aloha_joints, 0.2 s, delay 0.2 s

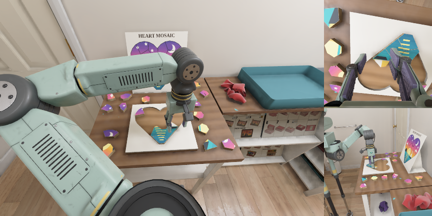R joints -55 110 69 132 62 91 93, 530 -92 917, 0 1 -100, -11 99 1, 52. Torso joints 587. Base. Head -5 46. Camera 236 -7 1318, 69 -6 -72, -9 -100 0
[-0.965, 1.918, 1.208, 2.310, 1.077, 1.596, 1.615, 0.43, 0.587, 0.000, 0.000, 0.000, -0.091, 0.800]

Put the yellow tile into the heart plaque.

[-0.628, 1.917, 1.286, 2.188, 1.132, 1.594, 0.753, 0.43, 0.586, 0.000, 0.000, 0.000, -0.093, 0.800]
